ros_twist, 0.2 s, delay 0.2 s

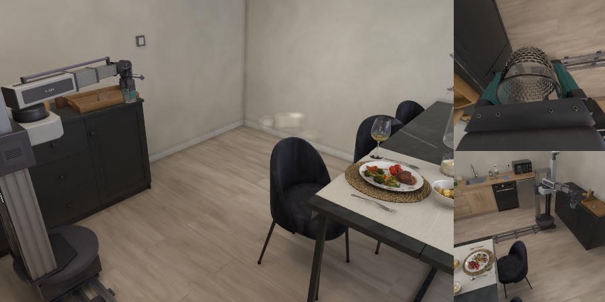R 683 189 146, 0 -1 -100, 0 -100 1, 81. Base. Camera -405 -1707 786, 65 62 -44, 69 -72 0

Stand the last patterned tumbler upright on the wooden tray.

twist: {linear: {x: -0.061, y: 0.221, z: 0.000}, angular: {x: 0.00, y: 0.00, z: 0.00}}
gripper: {position: 0.072}
cmd_vel: {linear: {x: 0.000, y: 0.000}, angular: {z: 0.00}}
